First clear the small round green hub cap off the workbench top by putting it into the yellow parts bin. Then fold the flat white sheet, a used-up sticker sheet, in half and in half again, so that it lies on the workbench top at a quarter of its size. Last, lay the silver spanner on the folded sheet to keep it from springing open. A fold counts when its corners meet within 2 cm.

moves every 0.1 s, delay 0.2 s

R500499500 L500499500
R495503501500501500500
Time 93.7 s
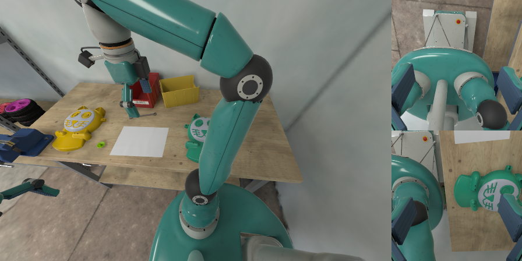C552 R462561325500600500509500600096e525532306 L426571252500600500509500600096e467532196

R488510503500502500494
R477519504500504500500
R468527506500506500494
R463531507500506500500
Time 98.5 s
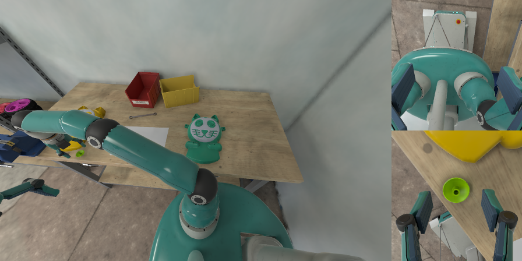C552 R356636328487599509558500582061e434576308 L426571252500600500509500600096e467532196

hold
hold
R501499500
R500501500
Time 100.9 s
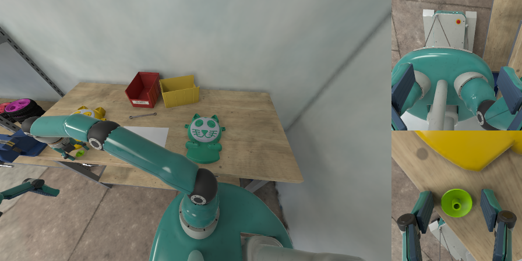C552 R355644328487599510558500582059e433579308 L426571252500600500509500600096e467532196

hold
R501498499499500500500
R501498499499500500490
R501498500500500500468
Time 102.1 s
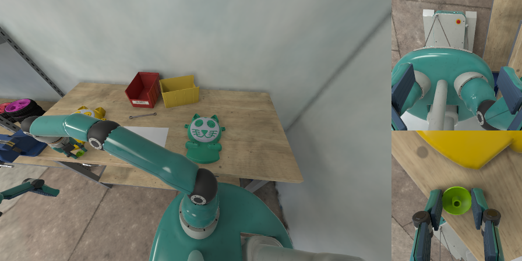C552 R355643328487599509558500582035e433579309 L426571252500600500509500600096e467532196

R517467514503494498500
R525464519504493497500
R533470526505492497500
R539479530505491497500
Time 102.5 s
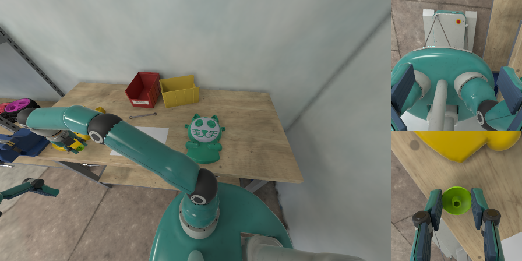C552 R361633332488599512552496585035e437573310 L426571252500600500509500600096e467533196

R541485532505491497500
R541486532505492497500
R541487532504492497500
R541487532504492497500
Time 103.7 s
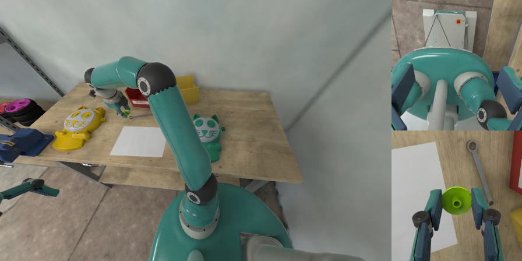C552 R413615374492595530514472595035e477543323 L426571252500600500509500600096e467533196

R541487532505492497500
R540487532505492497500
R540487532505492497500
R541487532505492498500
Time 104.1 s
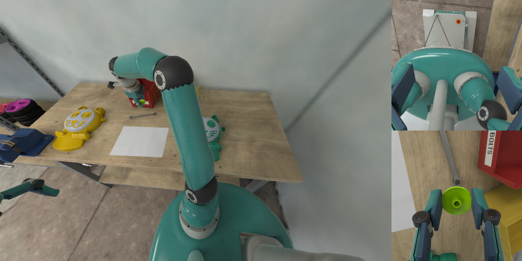C552 R430610388492593535501465594035e488540323 L426571252500600500509500600096e467533196

R541487532505492498500
R541487532505492497500
R540488532505492497500
R539488531505493497500
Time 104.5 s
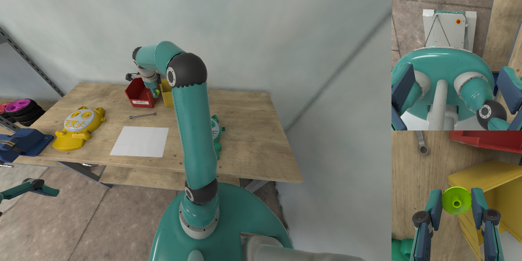C552 R450604404490591540487458590035e497538323 L426571252500600500509500600096e467533196

R532489525505494497500
R523492518504495498500
R512495509
hold
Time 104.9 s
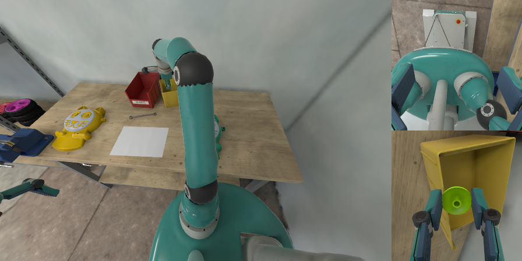C552 R463600414489589545477454586035e500538324 L426571252500600500509500600096e467532196

R500499500
hold
hold
hold
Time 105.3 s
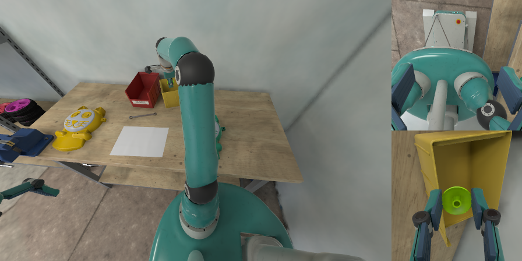C552 R465600416489588546476453585035e501538324 L426571252500600500509500600096e467532196

hold
R500500500
hold
hold
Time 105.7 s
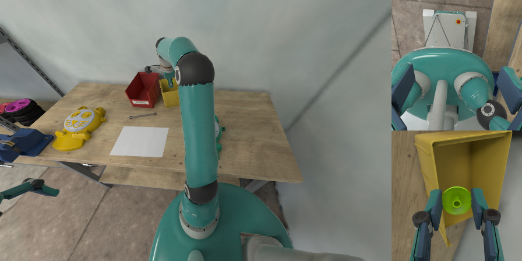C552 R465600416489588546476453585035e501538324 L426571252500600500509500600096e467532196

hold
R499497510
R497496522499500500500
R494496533498500499500
R493496541498500499500
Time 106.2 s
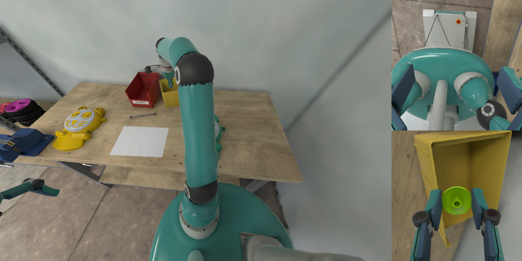C552 R465600418489588546476453585035e500539326 L426571252500600500509500600096e467533196

R495505539498500499500
R498517533497500499500
R502529521495500499500
R505537509495500499500
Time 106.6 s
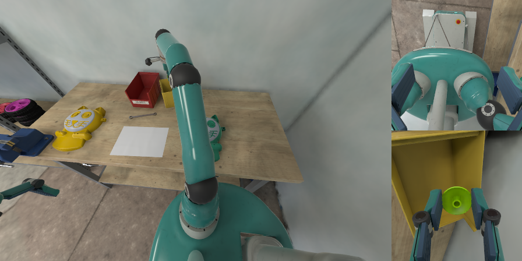C552 R462601435490591541475458587035e491559345 L426571252500600500509500600096e467532196

R506539502495500499500
R506538500494500499500
R506538501493500498500
R506538502493500498500
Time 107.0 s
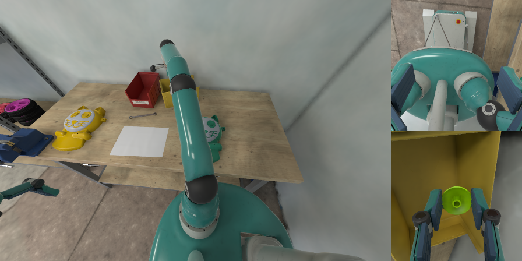C552 R464615439492593535475464590035e490566350 L426571252500600500509500600096e467532196

R505531502495500499500
R504522501
R504517501499500500500
R503516500498500499500
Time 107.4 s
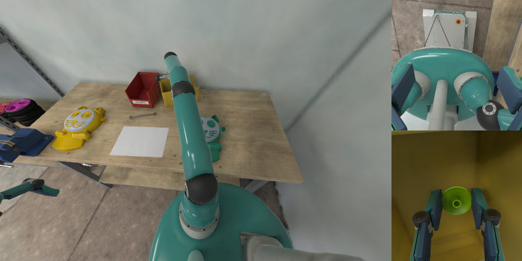C552 R466631439494597525474474593035e489576355 L426571252500600500509500600096e467532196

R502514501498500499500
R502510501498500500517
R502505500
hold
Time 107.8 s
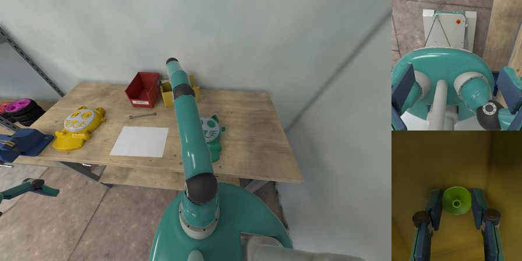C552 R467639440495597523474477594035e489580357 L426571252500600500509500600096e467532196

hold
hold
hold
R498487499502500500500
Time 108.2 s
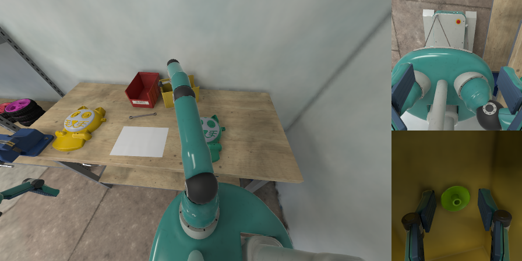C552 R468641440494597522474477594052e489582358 L426571252500600500509500600096e467532196

R496474499504500500500
R495460498505500501500
R494452498507500502500
R493447498508500502500
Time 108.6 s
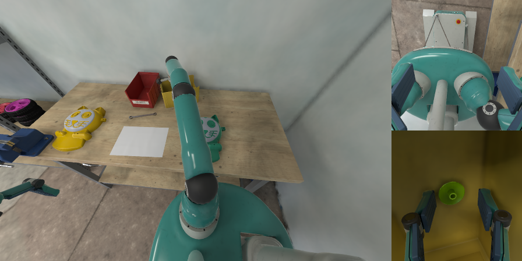C552 R466631439494596527474473593052e489575355 L426571252500600500509500600096e467533196

R492446497508500502500
R493447496507500502500
R494450494507500502500
R498465482505500501500
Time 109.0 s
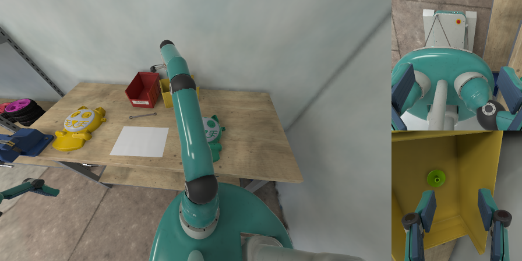C552 R463608438491592538475461589052e490563348 L426571252500600500509500600096e467533196

R502482469502501501500
R501493466500506502500
R497500470498512502500
R491505474496516503500
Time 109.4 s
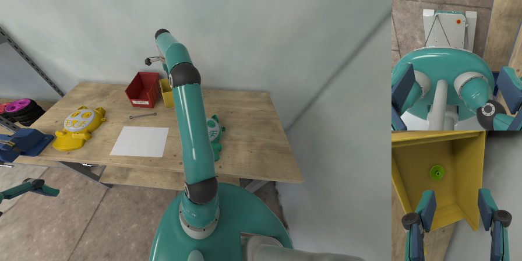C552 R462598429490590543477456587052e493551339 L426571252500600500509500600096e467533196

R488505475495518503500
R487505474495518503500
R488504473496518503500
R488505473496518503500
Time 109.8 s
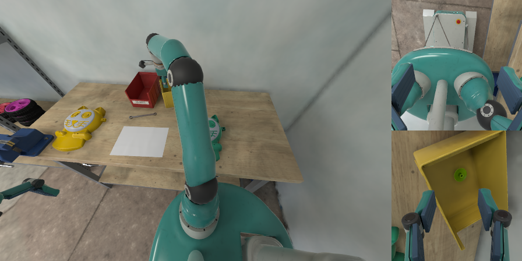C552 R458600417496592540501460592052e495544331 L426571252500600500509500600096e467532196

R487505473495518504500
R487505474495518504500
R487505474496518503497
R488505473496517503500
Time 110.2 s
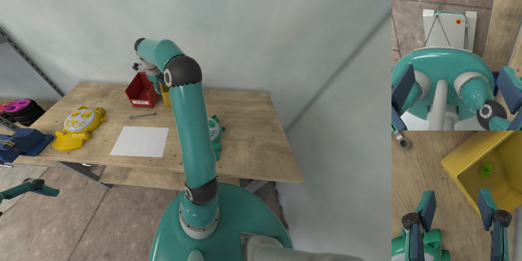C552 R453603405502594534528467590052e493541327 L426571252500600500509500600096e467533196

R487505473495517504500
R487505473495518504500
R487505473496518503500
R487504474496518503500
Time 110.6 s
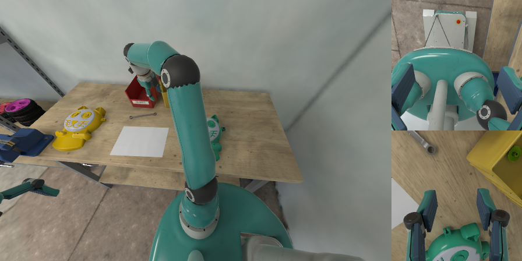C552 R447605393505596528553474581049e492540325 L426571252500600500509500600096e467533196

R488504474496518504500
R487505473496518504500
R487505473495517504500
R487505473495517503500
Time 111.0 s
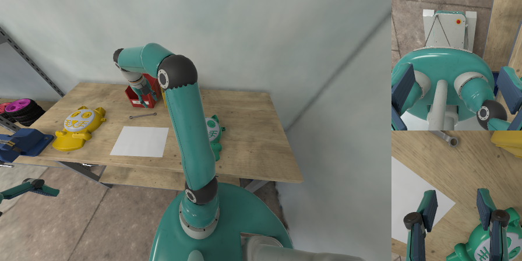C552 R441608382507598521574481564049e491539323 L426571252500600500509500600096e467533196

R487505473496518503500
R487505473496518504500
R487504474495518504500
R487504474496518504500
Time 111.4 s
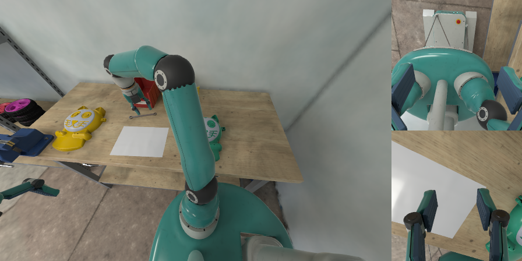C552 R434611368506599512591490540049e489539321 L426571252500600500509500600096e467533196

R487505473496517503500
R487505473496517503500
R487505474495518504500
R488504477496515503500
